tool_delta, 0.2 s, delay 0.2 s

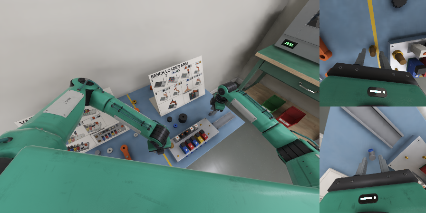R 362 661 445, 0 100 0, -20 0 -98, 36. L -4 675 191, 0 100 0, 98 0 20, 41. Base. Camera 715, 0 81 59, 100 0 0

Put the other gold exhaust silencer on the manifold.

R500500500500500500500 L500501526500500500500 B500500500
